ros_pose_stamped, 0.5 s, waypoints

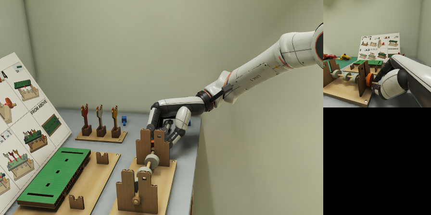R 564 -156 40, 17 71 -69, 94 8 32, 0, tips 21 53 176, 23 78 178, 9 64 89, -14 61 79, -31 59 72. Base. Camera 302 630 534, 27 -87 -41, -96 -29 -1
pose: {position: {x: 0.5644, y: -0.1556, z: 0.0404}, orientation: {x: -0.575, y: -0.716, z: -0.358, w: 0.168}}
gripper: {position: 0.0000}
thumb: {thumb_x: 0.0211, thumb_y: 0.0532, thumb_z: 0.1758}
index: {index_x: 0.0230, index_y: 0.0778, index_z: 0.1781}
middle: {middle_x: 0.0094, middle_y: 0.0644, middle_z: 0.0885}
ring: {ring_x: -0.0144, ring_y: 0.0612, ring_z: 0.0794}
little: {little_x: -0.0312, little_y: 0.0592, little_z: 0.0717}
base: {forward: 0.0000, left: 0.0000, turn_left: 0.000}

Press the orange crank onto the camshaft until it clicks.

pose: {position: {x: 0.5645, y: -0.1583, z: 0.0400}, orientation: {x: -0.574, y: -0.717, z: -0.358, w: 0.169}}
thumb: {thumb_x: 0.0257, thumb_y: 0.0602, thumb_z: 0.1739}
index: {index_x: 0.0240, index_y: 0.0707, index_z: 0.1751}
middle: {middle_x: 0.0094, middle_y: 0.0645, middle_z: 0.0885}
ring: {ring_x: -0.0148, ring_y: 0.0613, ring_z: 0.0789}
little: {little_x: -0.0303, little_y: 0.0585, little_z: 0.0725}
base: {forward: -0.0001, left: -0.0001, turn_left: 0.000}
